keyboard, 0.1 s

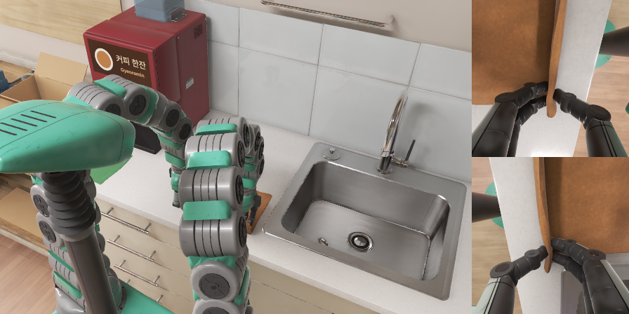R 33 1014 924, 1 100 0, 43 0 90, 2, tips 0 -10 144, 12 8 146, -12 9 146. L -154 1014 1012, 0 100 0, -43 0 -90, 1, tips 0 11 144, 12 -8 146, -12 -7 146. Camera 1950, 0 63 78, 100 -1 0

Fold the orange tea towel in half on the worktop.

R> a1 s2 z48 thumb 0 -2 0 index 0 2 0 middle 0 4 0 L> a1 s1 z49 thumb 0 2 0 index 0 -1 0 middle 0 -4 0
